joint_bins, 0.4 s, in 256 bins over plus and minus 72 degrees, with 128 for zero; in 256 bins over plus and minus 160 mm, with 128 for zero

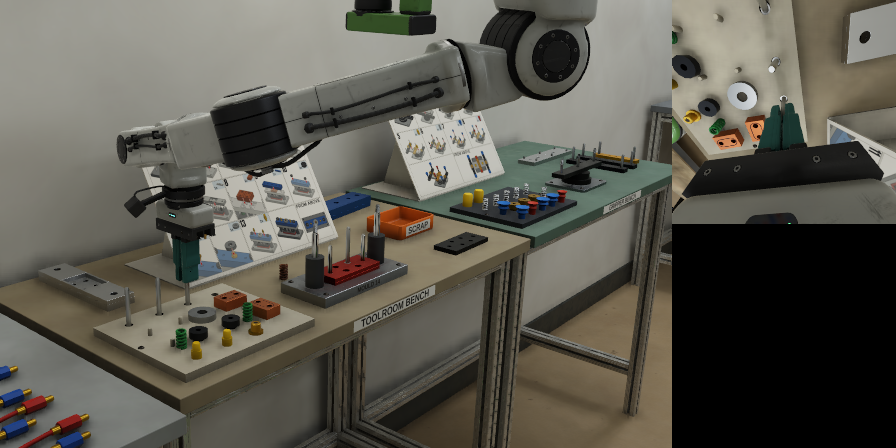R joints -57 76 99 72 -80 -77 74, 852 162 70, 0 0 -100, 100 -1 0, 6. Torso joints 529. Base. Camera -195 997 570, 62 -72 -30, -75 -66 2

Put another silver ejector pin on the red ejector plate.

129 134 126 137 124 123 120 1 128 128 128 128
